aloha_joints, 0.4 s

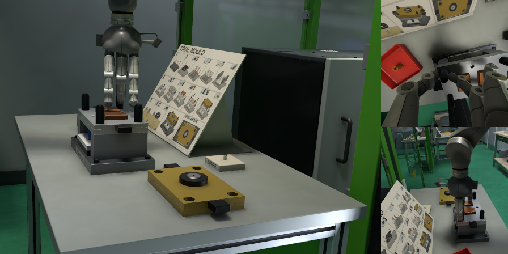R joints -5 32 -18 111 3 46 81, 560 -89 147, 0 0 -100, -43 -90 0, 20, tips 0 -25 179, 30 101 175, 0 18 179, -30 96 176. Torso joints 809. Camera 41 -1190 340, 55 81 -22, 83 -55 5
[-0.088, 0.559, -0.318, 1.933, 0.051, 0.801, 1.418, 0.13, 0.000, -0.025, 0.179, 0.030, 0.101, 0.175, 0.000, 0.018, 0.179, -0.030, 0.096, 0.176, 0.809]

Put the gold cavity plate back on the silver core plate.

[-0.089, 0.559, -0.316, 1.935, 0.049, 0.802, 1.419, 0.98, 0.000, -0.090, 0.177, 0.030, 0.092, 0.177, 0.000, 0.085, 0.180, -0.030, 0.091, 0.177, 0.809]
